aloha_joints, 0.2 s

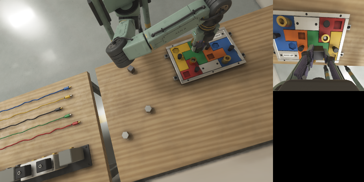R joints 28 116 -66 105 123 -104 90, 571 220 115, -1 0 -100, -7 -100 0, 28. Torso joints 520. Base. Camera 875 -111 769, -33 -3 -94, 38 91 -16
[0.494, 2.023, -1.157, 1.837, 2.138, -1.811, 1.578, 0.23, 0.520, 0.000, 0.000, 0.000]

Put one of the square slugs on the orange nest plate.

[0.363, 2.036, -1.239, 1.705, 2.091, -1.802, 1.586, 0.00, 0.520, 0.000, 0.000, 0.000]
